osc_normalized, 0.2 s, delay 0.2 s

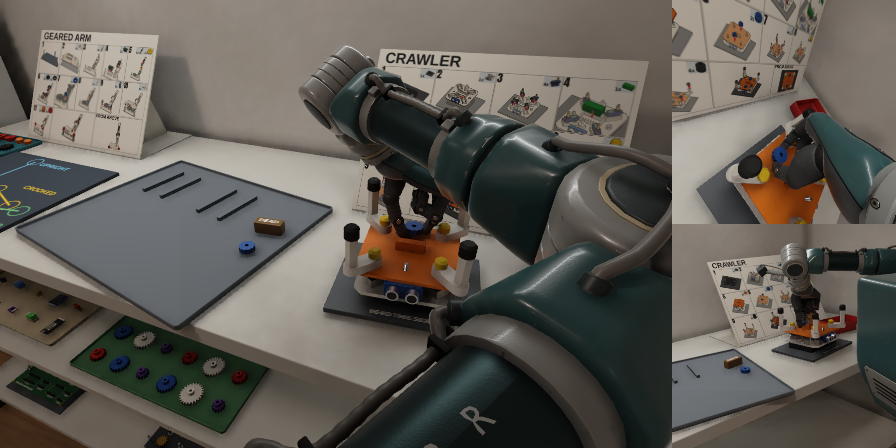R 590 16 79, 1 0 -100, 78 -63 1, 10, tips 15 29 124, 15 64 125, 7 45 63, -10 42 56, -22 42 51. Camera 171 -230 377, 62 59 -53, 68 -73 -1

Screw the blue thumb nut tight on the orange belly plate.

[0.004, 0.005, 0.008, -0.007, 0.012, 0.648, 0.73, -0.002, -0.021, 0.001, 0.000, 0.015, 0.000, 0.000, 0.000, 0.000, 0.000, 0.000, 0.000, 0.000, 0.000, 0.000]
